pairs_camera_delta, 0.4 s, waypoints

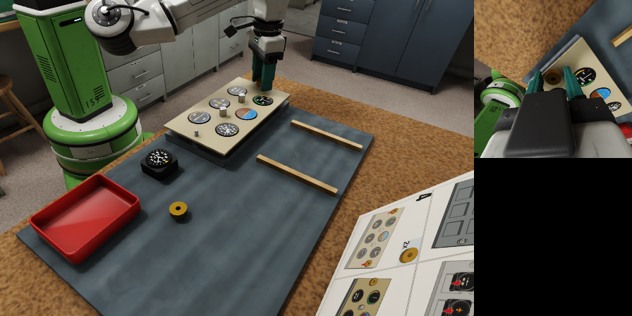R 65 -198 769, -4 75 66, 36 63 -69, 44. Camera 421, 4 -75 -66

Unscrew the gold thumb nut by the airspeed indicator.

position x=-1 y=+0 z=+0 rotation rx=+0.0 ry=-0.4 rz=-0.3 grip=-16
